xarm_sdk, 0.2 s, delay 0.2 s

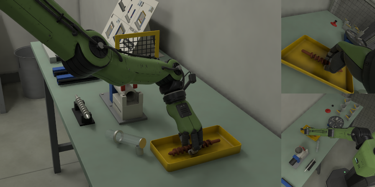R 360 -596 20, 7 -6 -100, -73 -68 -1, 16, tips 14 30 124, 23 61 125, 6 61 125, -10 43 56. Camera -498 -746 615, 84 30 -45, 34 -94 1
arm.set_servo_cartesian([359.8, -595.8, 20.2, -179.4, -5.6, -47.2])
arm.set_gripper_position(142)
arm.move_thumb(14.3, 30.1, 123.9)
arm.move_index(22.8, 61.0, 125.1)
arm.move_middle(6.3, 61.2, 125.3)
arm.move_ring(-10.1, 43.1, 55.7)

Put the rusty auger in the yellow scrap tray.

arm.set_servo_cartesian([359.9, -596.1, 20.1, -179.5, -5.7, -47.2])
arm.set_gripper_position(241)
arm.move_thumb(14.2, 23.0, 124.0)
arm.move_index(22.7, 68.5, 125.2)
arm.move_middle(6.2, 68.8, 125.4)
arm.move_ring(-10.1, 42.1, 57.7)
